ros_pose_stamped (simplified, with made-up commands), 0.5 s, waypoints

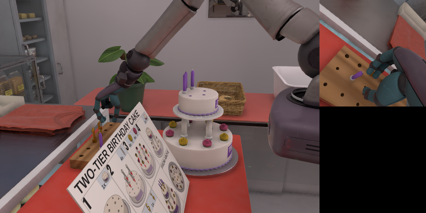R 689 -7 159, 0 1 -100, 95 30 0, 25, tips 15 27 124, 24 67 125, 6 67 125, -10 40 66, -22 39 60. Base. Camera 107 727 539, 43 -83 -35, -89 -45 -2
pose: {position: {x: 0.6885, y: -0.0069, z: 0.1591}, orientation: {x: -0.590, y: -0.808, z: -0.003, w: 0.003}}
gripper: {position: 0.0246}
thumb: {thumb_x: 0.0152, thumb_y: 0.0271, thumb_z: 0.1241}
index: {index_x: 0.0237, index_y: 0.0666, index_z: 0.1252}
middle: {middle_x: 0.0061, middle_y: 0.0668, middle_z: 0.1254}
ring: {ring_x: -0.0101, ring_y: 0.0399, ring_z: 0.0659}
little: {little_x: -0.0216, little_y: 0.0390, little_z: 0.0597}
base: {forward: 0.0000, left: 0.0000, turn_left: 0.000}

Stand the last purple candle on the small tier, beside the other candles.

pose: {position: {x: 0.7196, y: 0.0101, z: 0.1278}, orientation: {x: -0.569, y: -0.822, z: 0.000, w: 0.000}}
gripper: {position: 0.0248}
thumb: {thumb_x: 0.0154, thumb_y: 0.0271, thumb_z: 0.1241}
index: {index_x: 0.0234, index_y: 0.0674, index_z: 0.1252}
middle: {middle_x: 0.0061, middle_y: 0.0666, middle_z: 0.1251}
ring: {ring_x: -0.0102, ring_y: 0.0399, ring_z: 0.0655}
little: {little_x: -0.0209, little_y: 0.0391, little_z: 0.0589}
